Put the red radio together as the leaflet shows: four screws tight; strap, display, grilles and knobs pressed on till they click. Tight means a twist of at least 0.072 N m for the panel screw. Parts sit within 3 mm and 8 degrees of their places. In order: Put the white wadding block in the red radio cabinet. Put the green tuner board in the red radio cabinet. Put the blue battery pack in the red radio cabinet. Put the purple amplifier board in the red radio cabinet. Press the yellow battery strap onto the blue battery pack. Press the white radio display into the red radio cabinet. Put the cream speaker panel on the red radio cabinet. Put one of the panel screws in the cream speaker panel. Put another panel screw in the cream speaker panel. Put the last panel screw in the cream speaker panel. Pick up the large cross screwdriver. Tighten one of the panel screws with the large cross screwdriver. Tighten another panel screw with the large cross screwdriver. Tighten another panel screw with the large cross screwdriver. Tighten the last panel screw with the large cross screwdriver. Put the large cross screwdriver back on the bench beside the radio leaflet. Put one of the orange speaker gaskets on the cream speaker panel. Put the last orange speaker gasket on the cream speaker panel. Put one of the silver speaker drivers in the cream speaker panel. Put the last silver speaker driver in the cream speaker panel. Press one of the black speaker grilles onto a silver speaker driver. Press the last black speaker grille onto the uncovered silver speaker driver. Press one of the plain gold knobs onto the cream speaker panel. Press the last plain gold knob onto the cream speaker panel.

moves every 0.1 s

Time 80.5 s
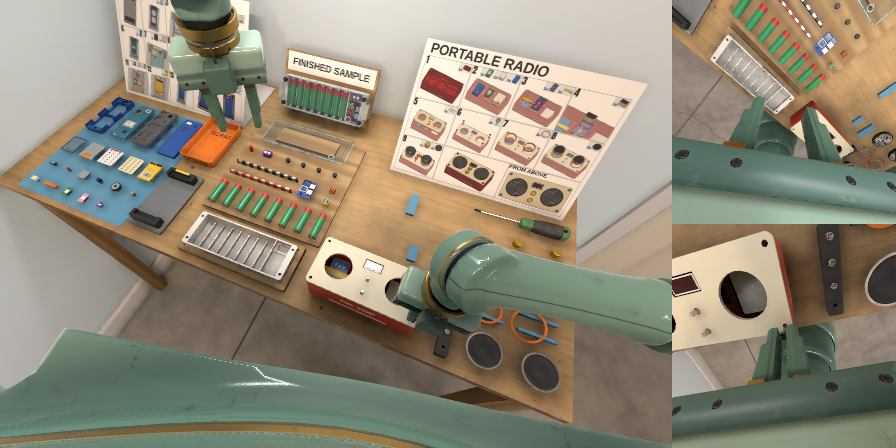C558 R536640288494600503591507459008e608583266 L463588352500600500599500517043e404523313

R499511499
R500510500
R500509499
R500508498
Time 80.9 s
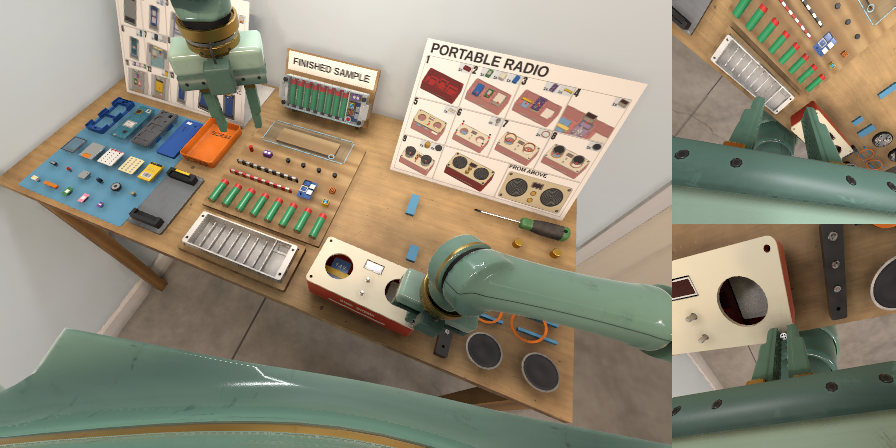C558 R536643289494600504591507459008e608585265 L463588352500600500599500517043e404523313

hold
hold
R500502498499500499515
R500502498499500499513
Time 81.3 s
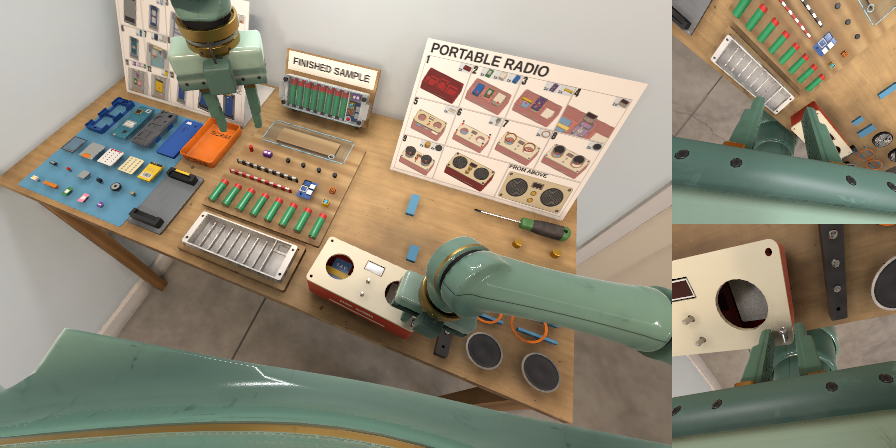C558 R536644288494600503591506459023e608585264 L463588352500600500599500517043e404523313

R500500499500500500500
hold
R500499500
R500496500
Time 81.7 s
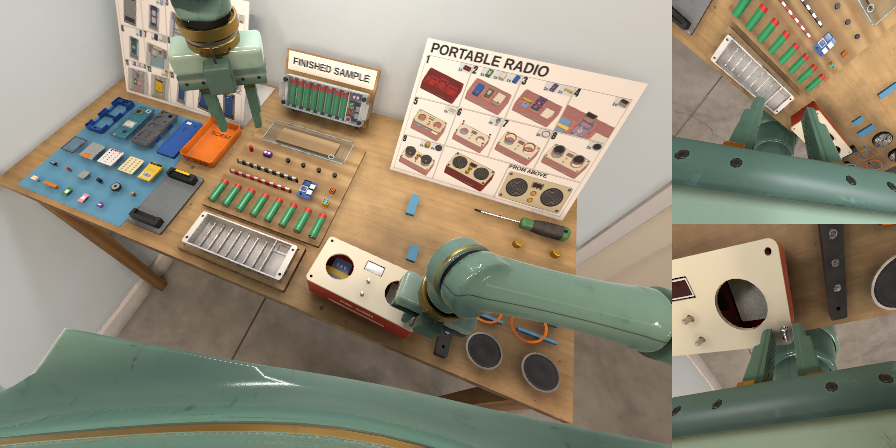C558 R536644288494600503591507459021e608585264 L463588352500600500599500517043e404523313

R503492499
R517489498499499498500
R533490497498498496500
R541501496498498495500
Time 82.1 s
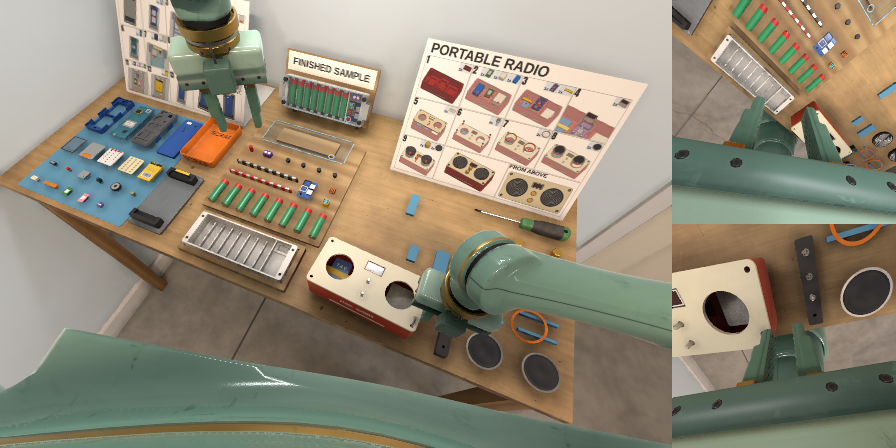C558 R546640287498600501592503461021e613581263 L463588352500600500599499517043e404523313

R539513496498498495500
R524522497499499497500
R508525499
R501517500
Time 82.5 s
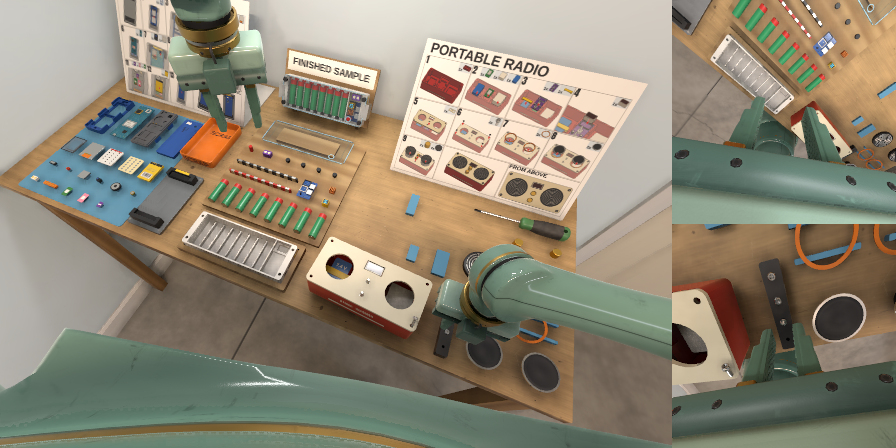C558 R555649286501600500593499462021e618580256 L463588352500600500599500517043e404523313

hold
hold
hold
hold
R499507500
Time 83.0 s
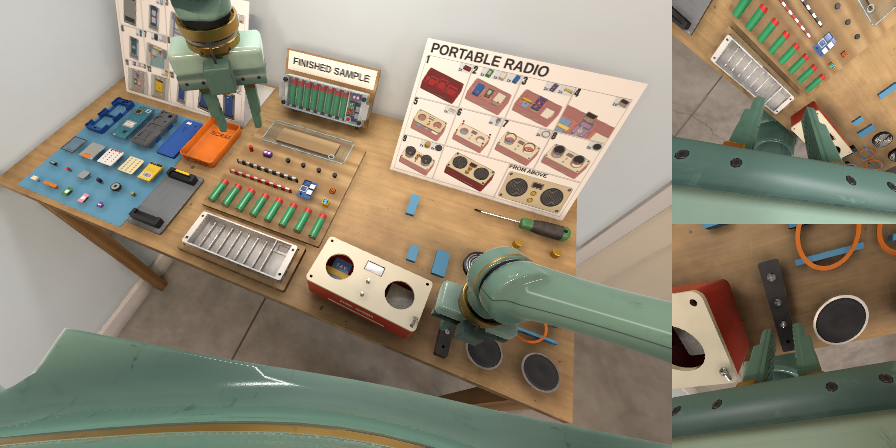C558 R554650287501600500593499462021e618581256 L463588352500600500599500517043e404523313

R499515500
R499517499
R499514500500500500500
R500508500
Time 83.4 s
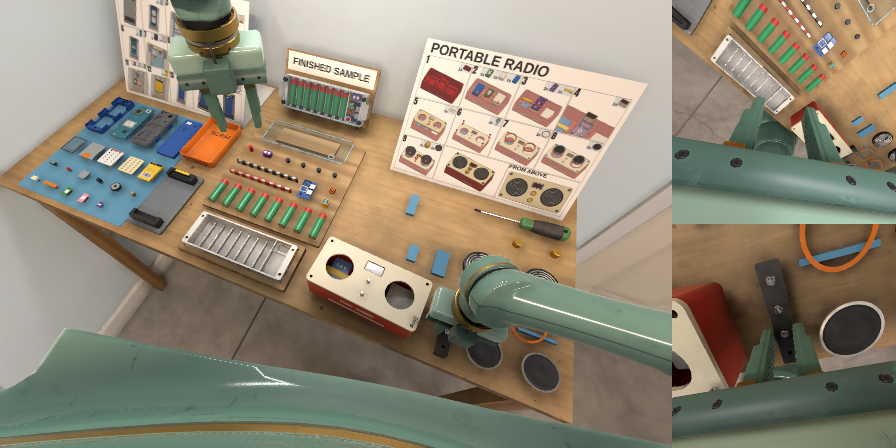C558 R554657287501600499593498462021e616584255 L463588352500600500599500517043e404523313

R500503499
hold
hold
R500500499500500500479
hold
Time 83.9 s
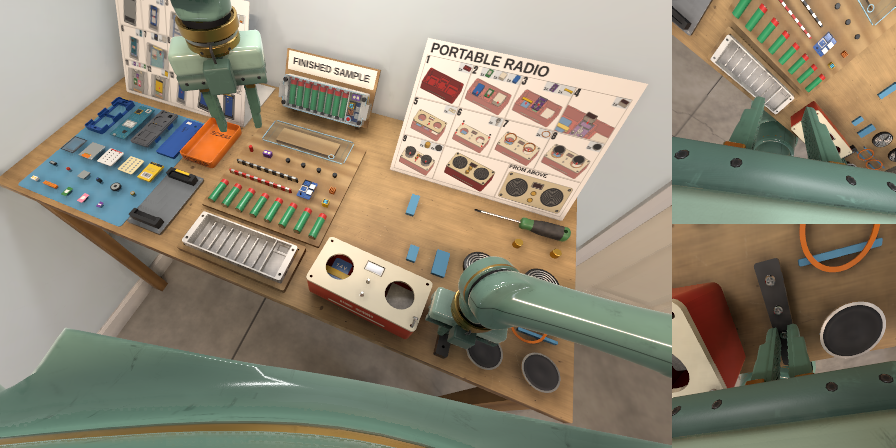C558 R554657286501600500593499462008e615584255 L463588352500600500599500517043e404523313

hold
hold
R500495500
R500486500
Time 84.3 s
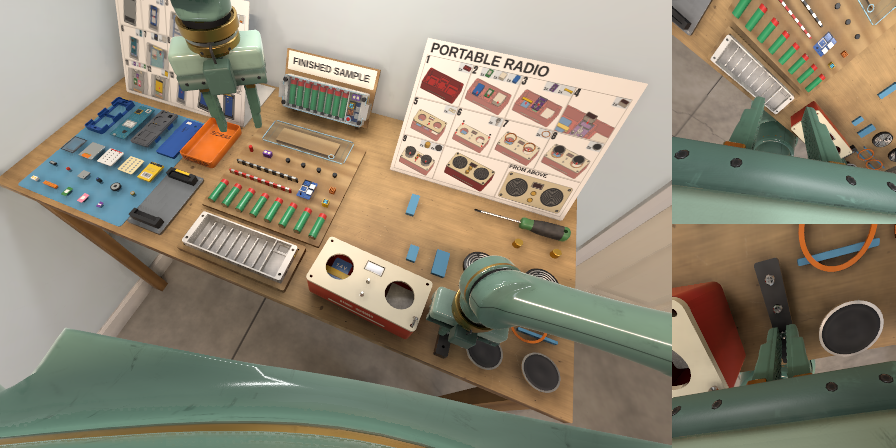C558 R554655286502600500593498462008e616584255 L463588352500600500599500517043e404523313

R500474500
R500464499
R497462506
R492468519
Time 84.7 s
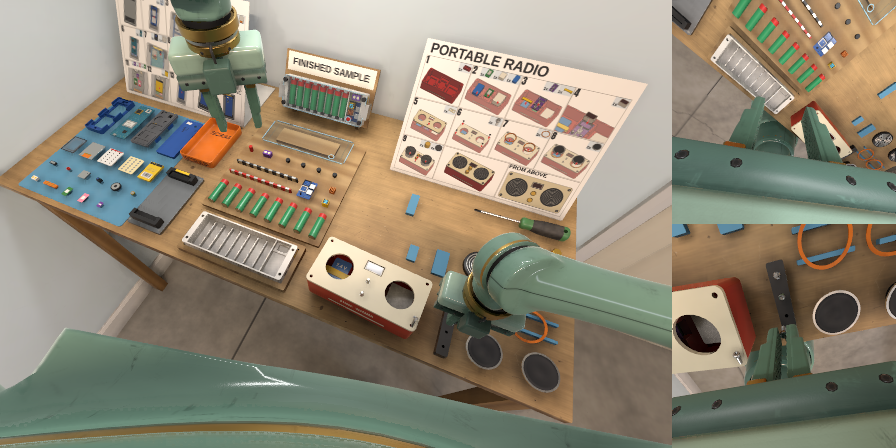C558 R553641289501600500592499462008e618578258 L463588352500600500599500517043e404523313

R486479532499501500500
R482491540499502500500
R483499539500502500500
R487503531
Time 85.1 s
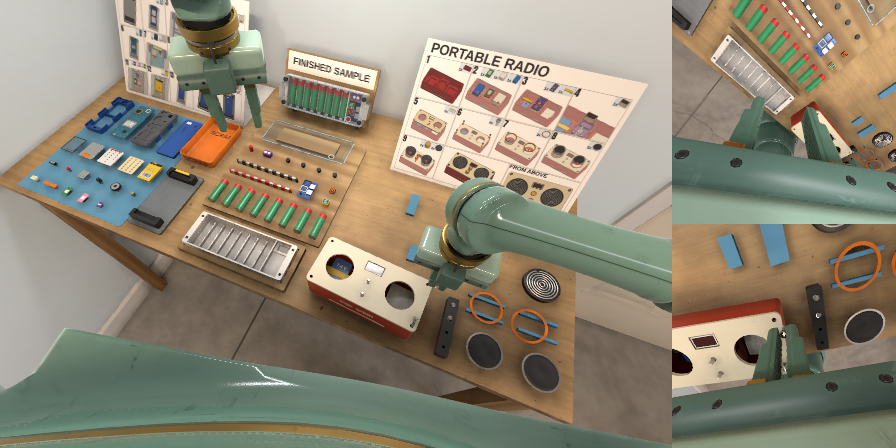C558 R547638305502600499592498460008e610577270 L463588352500600500599500517043e404523313

R492504518501501500500
R497502507
hold
hold
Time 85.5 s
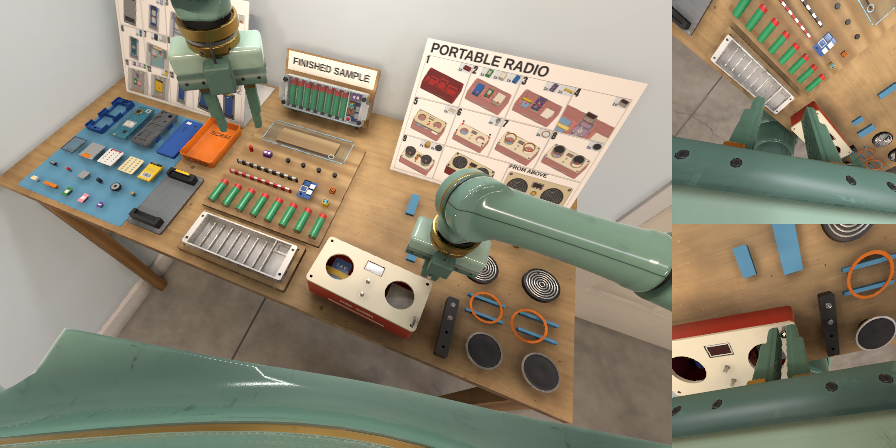C558 R545639308502600499591498459008e607578273 L463588352500600500599500517043e404523313

R501500497499502499500
R501500494499503498500
R500500494499503497500
R500501495499503497500
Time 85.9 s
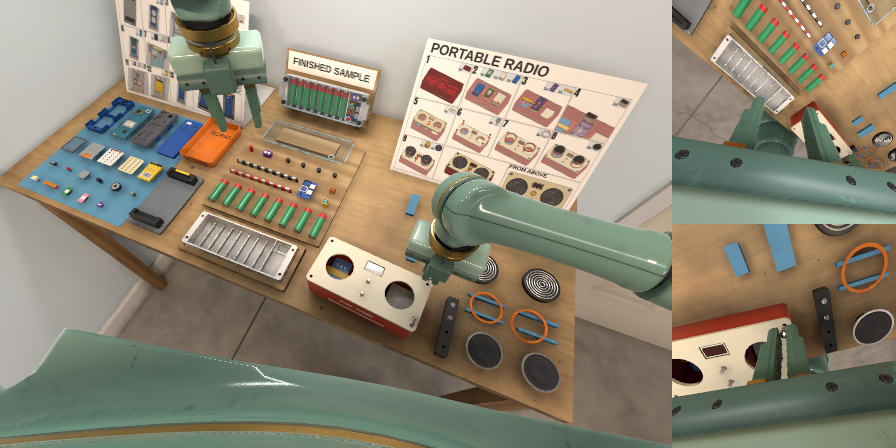C558 R545639306505600498589495455008e606577274 L463588352500600500599500517043e404523313

R500505497
R500510498
R500512499
R500511500e497509495
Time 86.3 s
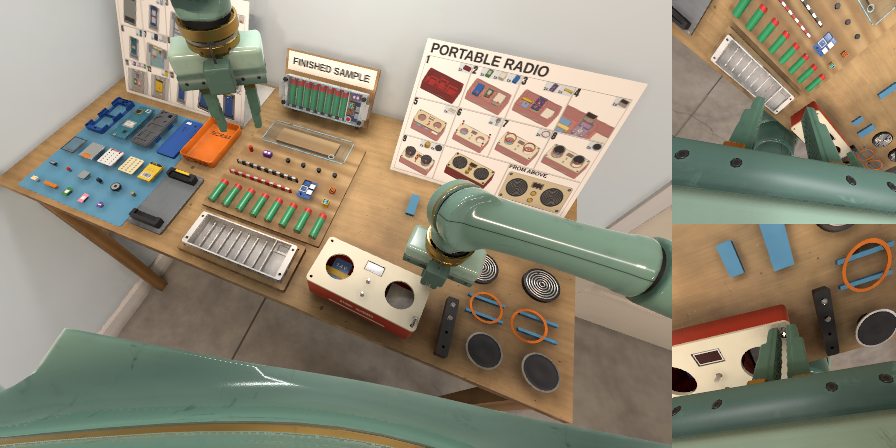C558 R545642306506600497589494455008e605579274 L463588352500600500599500517043e404523313

R500508499
hold
hold
R501500500
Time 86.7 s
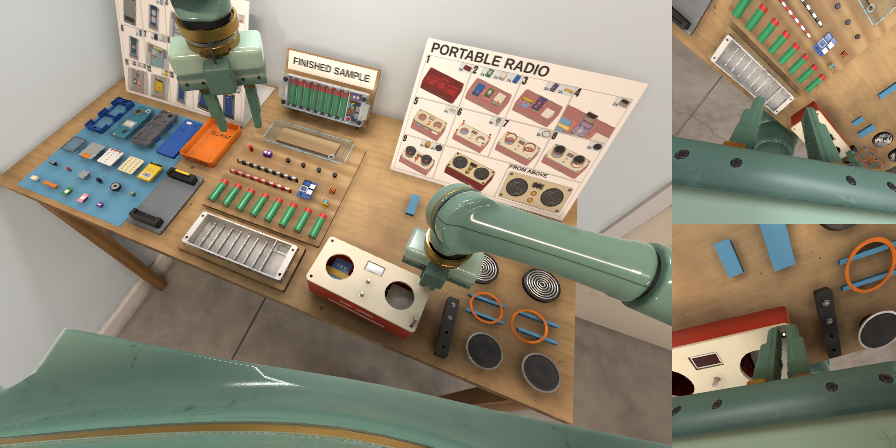C558 R545644305506600497589494455008e605581272 L463588352500600500599500517043e404523313

R501489499
R500486500
R499487500
R500492500
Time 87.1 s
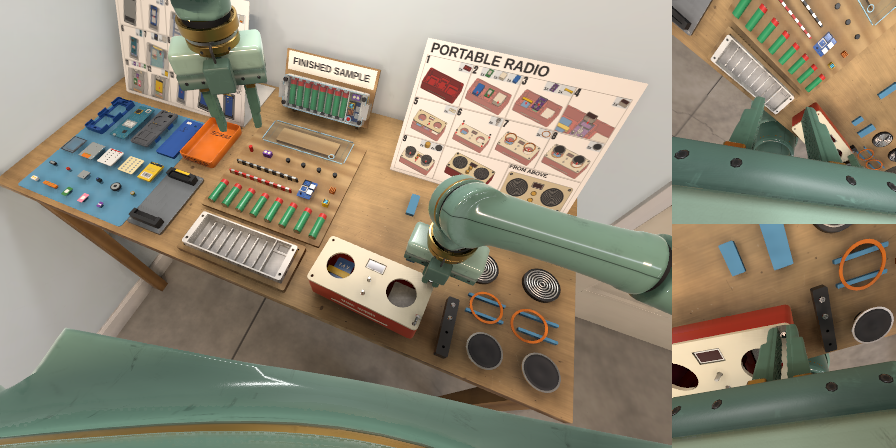C558 R545639306506600498589494455008e606578274 L463588352500600500599500517043e404523313

R500495500
hold
hold
R501495501500499500500
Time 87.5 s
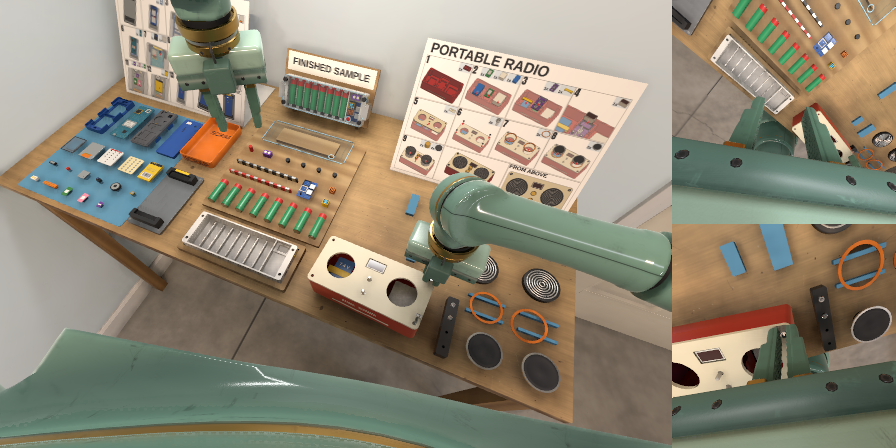C558 R545638306506600497589493455008e606578274 L463588352500600500599500517043e404523313

R501493503
R501499503500499500500
R501509501
R500512500
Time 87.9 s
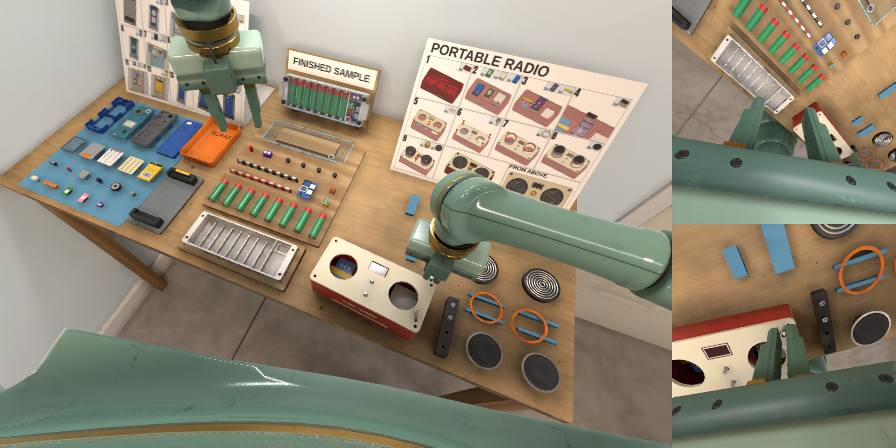C558 R546640307506600497590493456008e606577274 L463588352500600500599500517043e404523313

R500511499
R500506499
R500505499
hold
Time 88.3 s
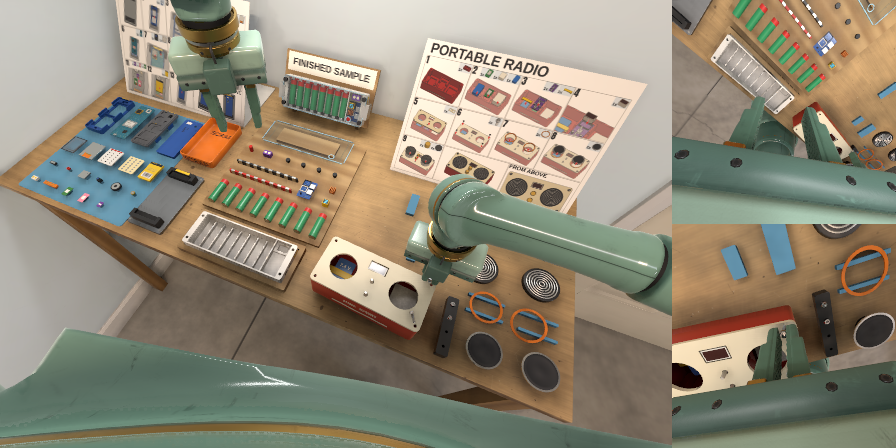C558 R546641307506600498590493456008e605579274 L463588352500600500599500517043e404523313

hold
hold
R500504499
R500499499
R500494499
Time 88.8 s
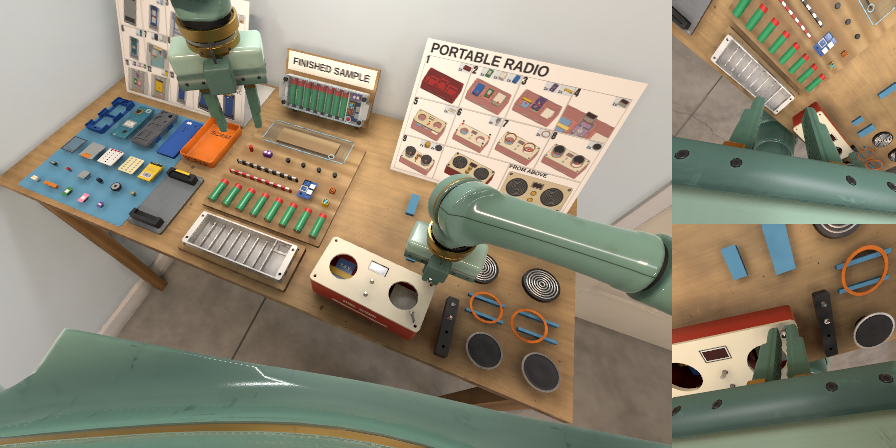C558 R546640307506600498590493456008e605578274 L463588352500600500599500517043e404523313

R500489499
R500488499
R500493499
hold
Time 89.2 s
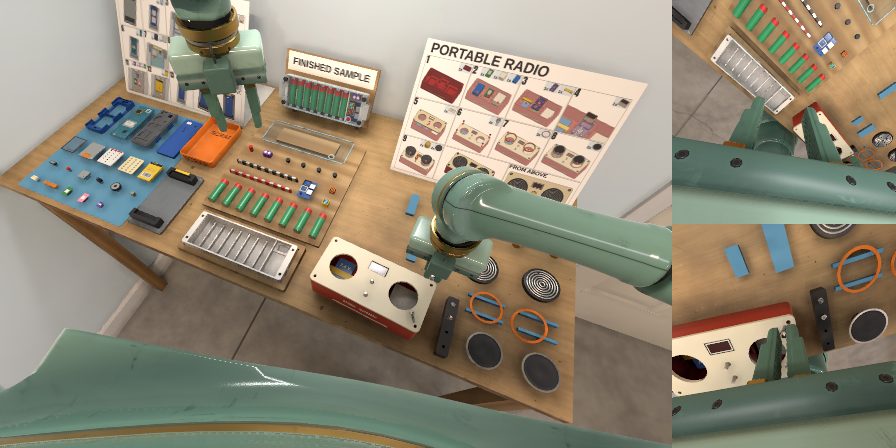C558 R546637307506600498590494456008e606576275 L463588352500600500599500517043e404523313

hold
R500499500
hold
R502501498502501504500
R504504496504502507500
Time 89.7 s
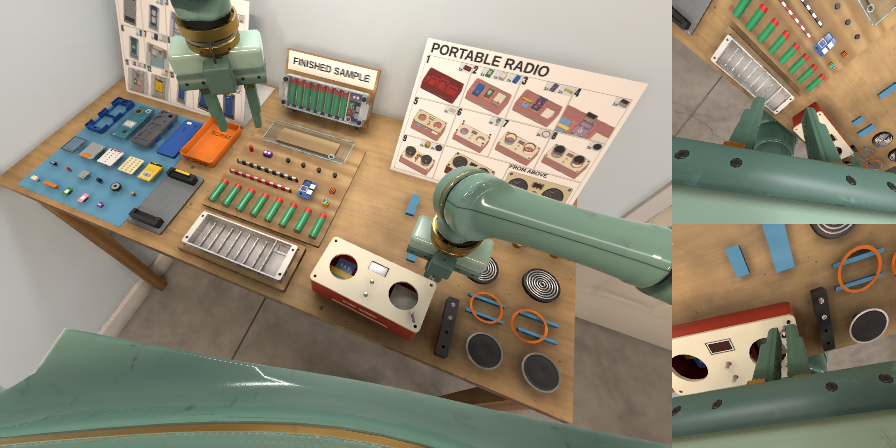C558 R546637306504600499589496455008e608577273 L463588352501600500599499517043e404523313

R505510496504502506500
R502515498502501503500
R500515500
R500513500
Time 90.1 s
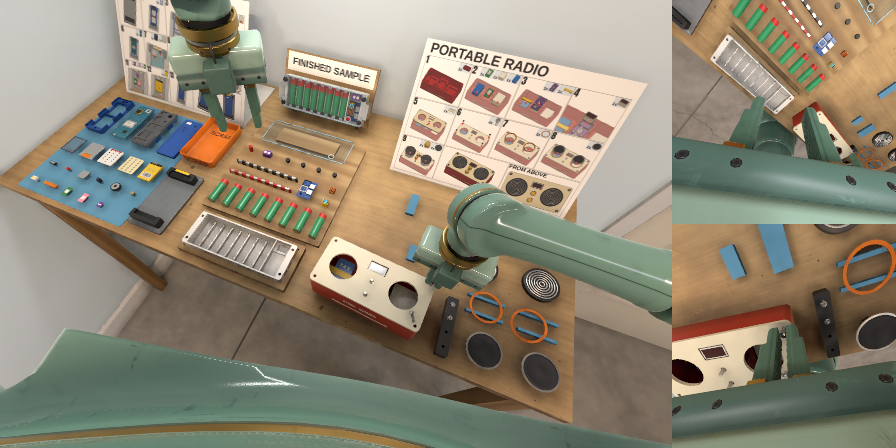C558 R547642306498600502589502454008e610580268 L463588352500600500599500517043e404523313

R500509499
hold
hold
hold
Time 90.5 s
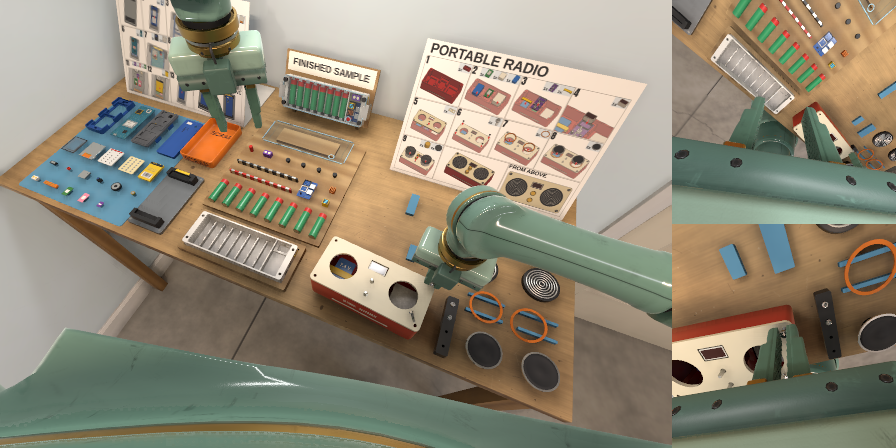C558 R547642306498600502589503454008e610580268 L463588352500600500599499517043e404523313

R501503499
R501498499
R501493499
R500489499
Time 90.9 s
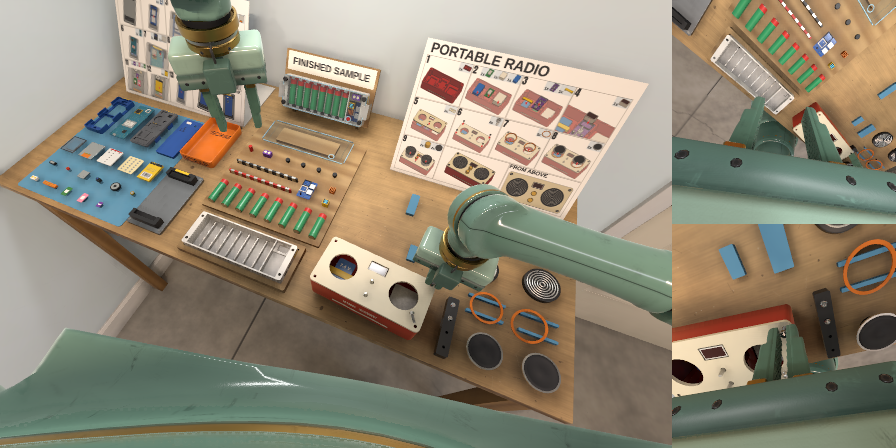C558 R547641305498600502589503454008e610579268 L463588352500600500599500517043e404523313

R500492500
R500497500
hold
hold
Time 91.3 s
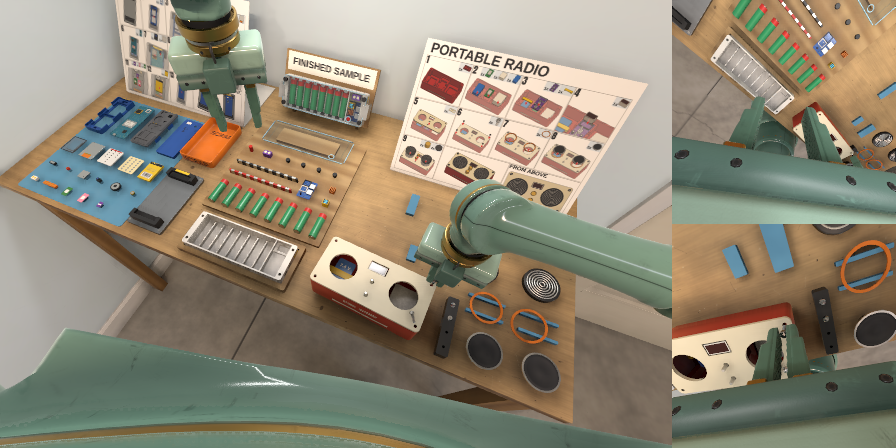C558 R547639305498600502589503454008e611578269 L463588352500600500599500517043e404523313

R500505500501500502500
R500510500501500504500
R500513500501500503500
R500513500
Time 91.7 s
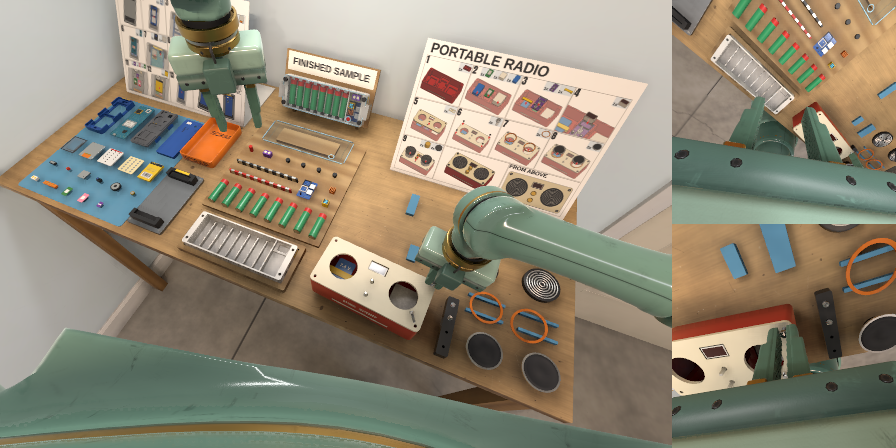C558 R547642306495600503589506454008e611580266 L463588352500600500599500517043e404523313

R500511500
R500511500e497508495
hold
hold
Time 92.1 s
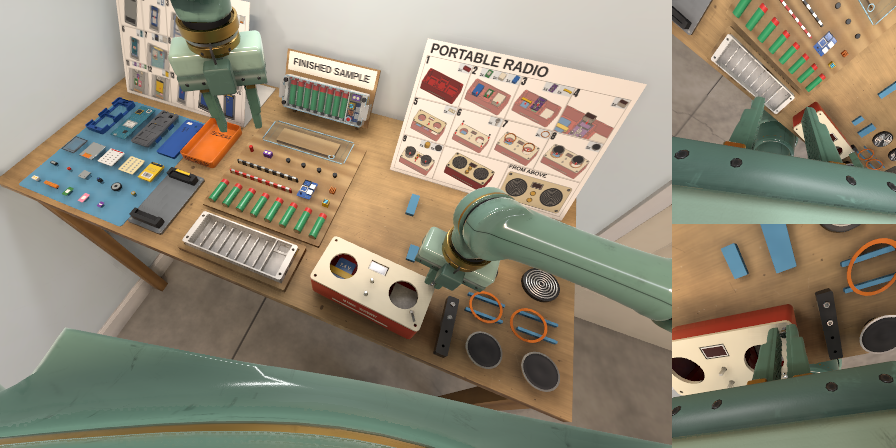C558 R547642306494600503589507454008e611581266 L463588352500600500599499517043e404523314

R500505500
R500500500
R500495500
R500491500
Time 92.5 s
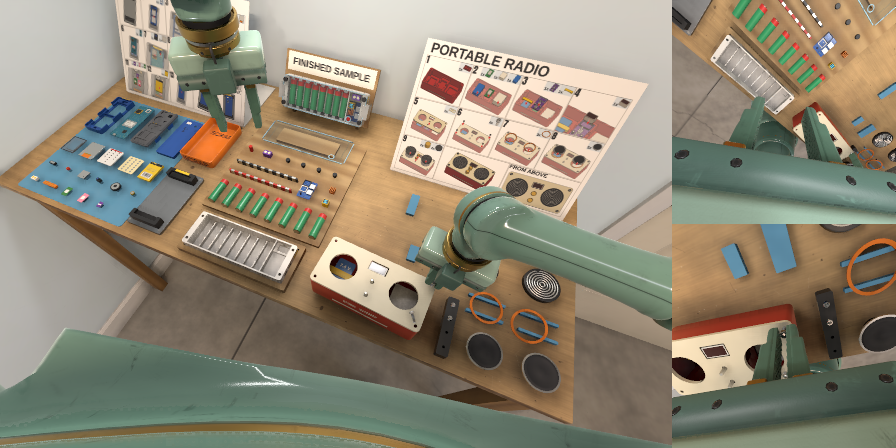C558 R547641305494600503589506454008e611581266 L463588352500600500599500517043e404523313

R500492499
hold
hold
hold
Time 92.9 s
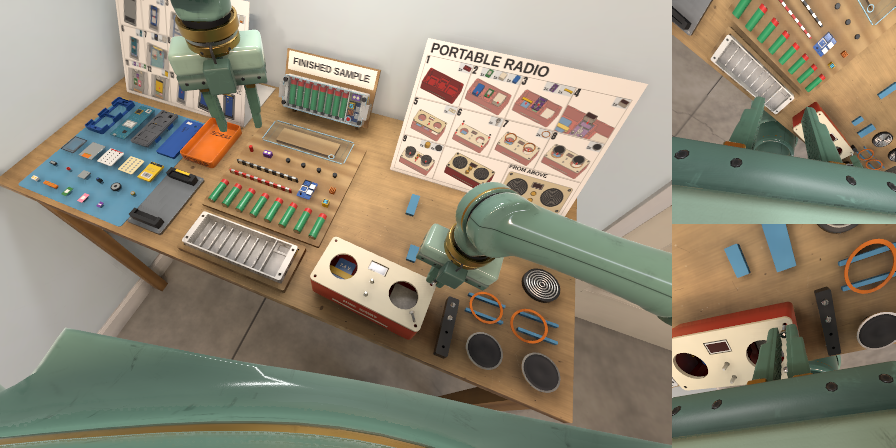C558 R547640305494600503588506454008e612580266 L463588352500600500599500517043e404523313

R500499500497500500500
R499499500494500499500
R499501500
R499503500
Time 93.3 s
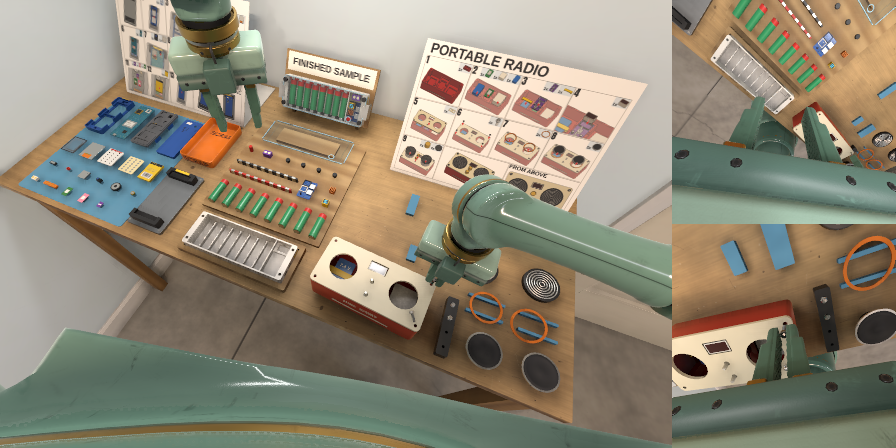C558 R547640306495600498589503454008e610579268 L463588352500600500599500517043e404523313

hold
hold
R500500499
hold
hold
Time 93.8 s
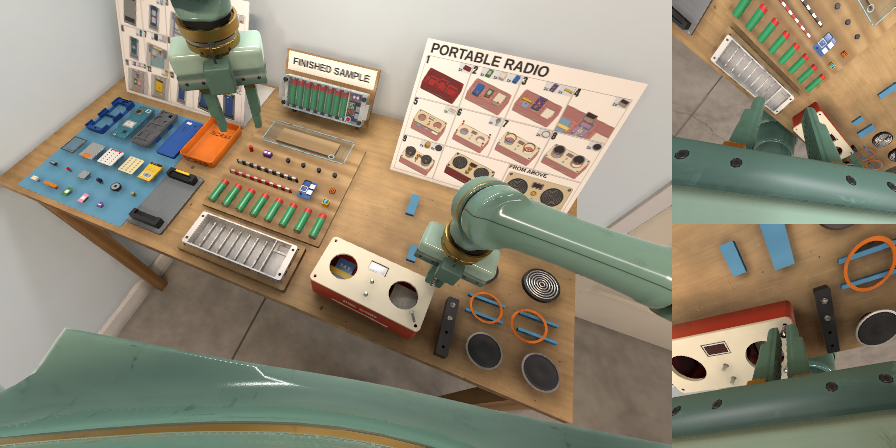C558 R547640306495600498589503454008e610579268 L463588352500600500599500517043e404523313

R500501500
R500502500499499500500
R500505500
R500507500
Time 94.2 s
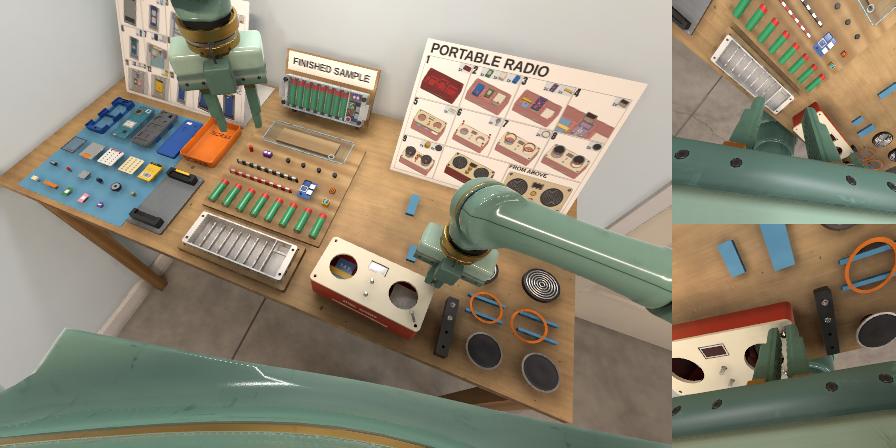C558 R547642306495600497589503454008e610580268 L463588352500600500599500517043e404523313

R500505499
R500502499
hold
hold
R500502500
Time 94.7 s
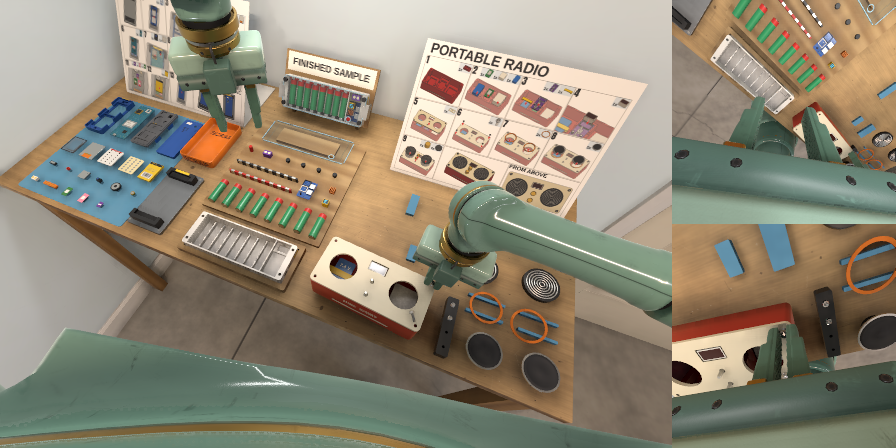C558 R547643306495600497589503454008e609581268 L463588352500600500599500517043e404523313

R500504500
R500503500
hold
hold
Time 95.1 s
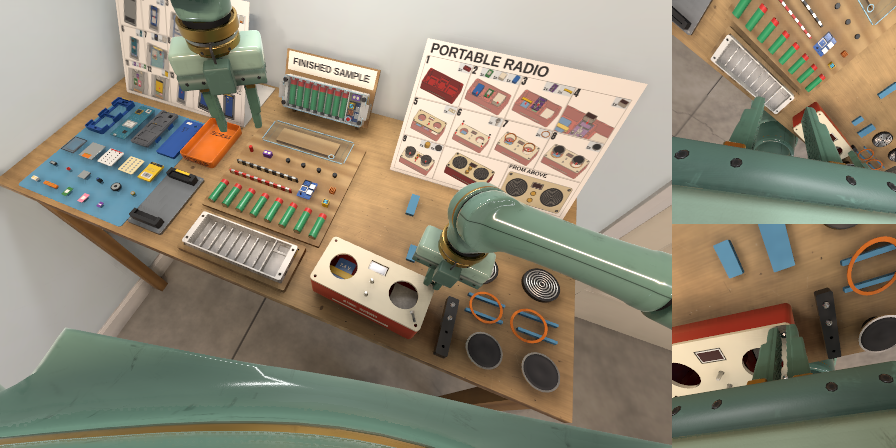C558 R547644306495600497589503454008e609581268 L463588352500600500599500517043e404523313

R500501499500500500515
R500501499500500500510
hold
R500500500
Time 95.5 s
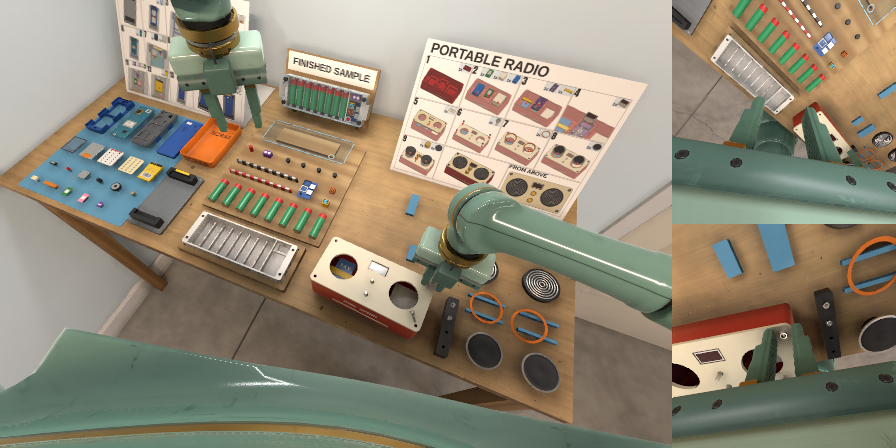C558 R547644306496600497589502455018e609581267 L463588352500600500599500517043e404523313

R500498500
R500494500
R499488497501498500500
R496482493501494500500
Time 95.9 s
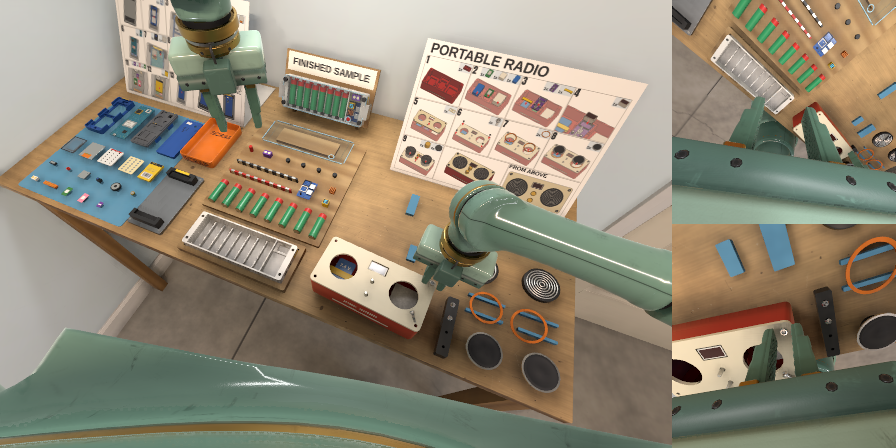C558 R547642305495600497590503456018e610580268 L463588352500600500599500517043e404523313

R494483489501489499500
R493491486501486499500
R492498484500485499500
R491501483500484498500
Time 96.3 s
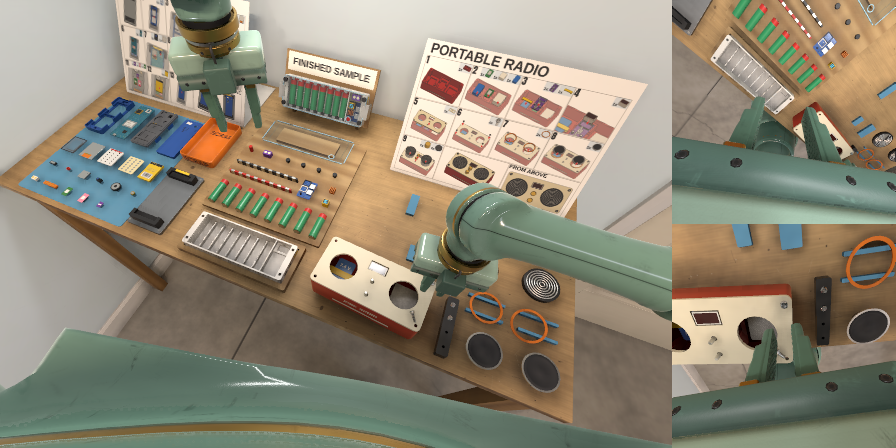C558 R544637300497600498596502474018e610579269 L463588352500600500599500517043e404523313

R491500484501484499500
R491500484501485499500
R491500484501485499500
R491500484500484499500
